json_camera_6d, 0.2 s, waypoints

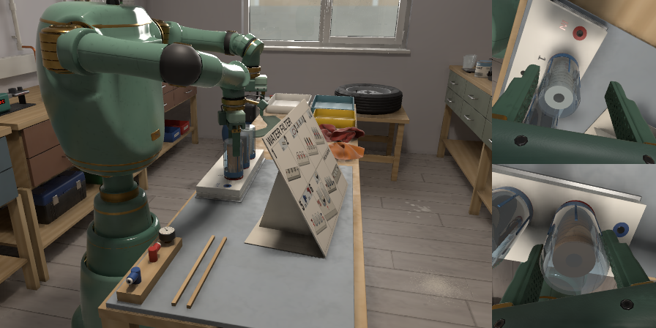R -35 -46 1224, 0 93 36, 20 35 -91, 57. L 14 -178 1408, 0 93 36, 100 0 -1, 67. Base. Camera 539, 0 -93 -36
{"right": {"position": [-0.035, -0.046, 1.224], "rotation": [0.980, -0.071, 0.186, 0.199, 0.352, -0.915], "gripper": 0.057}, "left": {"position": [0.014, -0.178, 1.408], "rotation": [0.011, -0.359, 0.933, 1.000, 0.004, -0.010], "gripper": 0.067}, "base": [0.000, 0.000, 0.000]}

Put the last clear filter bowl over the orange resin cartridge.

{"right": {"position": [-0.036, -0.044, 1.225], "rotation": [0.959, 0.108, -0.263, -0.284, 0.351, -0.892], "gripper": 0.051}, "left": {"position": [0.013, -0.178, 1.408], "rotation": [0.010, -0.359, 0.933, 1.000, 0.004, -0.010], "gripper": 0.067}, "base": [0.000, 0.000, 0.000]}
